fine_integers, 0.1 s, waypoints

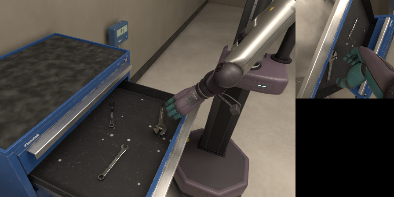R 399 -181 148, -58 -36 -73, 77 -52 -36, 58, tips 15 10 124, 21 83 125, 4 83 125, -12 84 121, -28 85 109. Camera 1016 -75 659, -74 -29 -61, -40 92 5
39907,-18125,14778,-24787,-15420,11564,5791,1519,1027,12422,2082,8332,12540,365,8304,12533,-1228,8364,12145,-2769,8549,10920

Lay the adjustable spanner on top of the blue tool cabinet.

38472,-19848,14278,-26643,-13629,9522,5798,1516,991,12461,2097,8373,12504,361,8299,12537,-1198,8464,12076,-2772,8553,10918
